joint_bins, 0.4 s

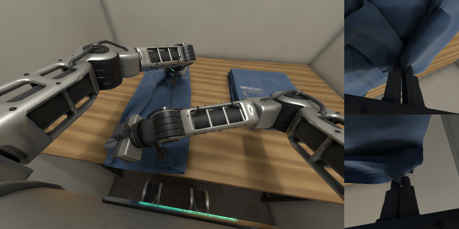R joints 70 7 -95 117 47 -39 26, 230 211 72, -7 83 -55, -100 -9 0, 3. L joints 83 2 -99 48 45 -80 46, 667 117 47, 55 47 -70, 0 83 56, 4. Torso joints 313. Base. Head 8 52. Camera 114 11 399, 61 9 -79, 14 -99 0

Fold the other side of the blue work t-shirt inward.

122 142 132 139 121 140 127 0 128 126 128 127 128 127 128 3 128 128 128 128 128 128
